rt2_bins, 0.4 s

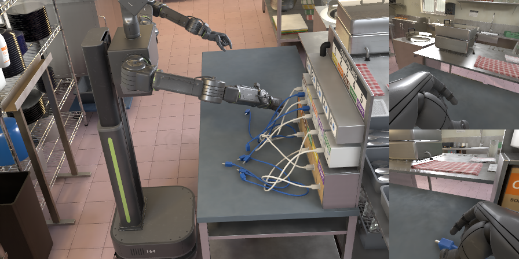R 653 46 53, -2 65 -76, 100 3 0, 15, tips 13 20 105, 13 59 106, 6 36 63, -8 33 55, -17 33 50. L 451 349 231, 46 -55 -69, -77 -64 0, 17, tips 13 -19 104, 13 -60 105, 6 -37 62, -8 -33 56, -18 -33 50. Base. Camera 409 -1797 1178, -6 83 -55, 100 2 -9

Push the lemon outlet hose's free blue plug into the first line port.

0 134 125 127 134 129 124 210 128 128 128 128 128 128 128 128 128 128 128 128 128 128 128 128 128 128 128 128 128 203 128 128 128 128 128 128 128 128 128 128 128 128 128 128 128 128 128 128
